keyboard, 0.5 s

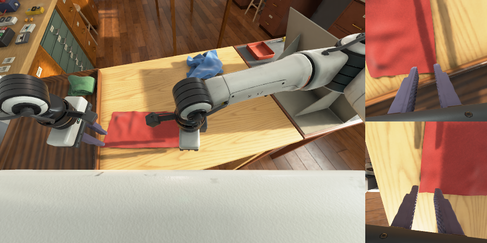R 17 455 188, 0 99 11, 1 -11 99, 30. L -288 454 196, 0 99 10, -1 10 -99, 30. Base. Head 0 60. Camera 505, 0 87 50, 100 0 0

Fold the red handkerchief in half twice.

R> d16 r17 w9 k2 q6 l1 z4 L> d14 r16 w6 k2 e12 j1 z4
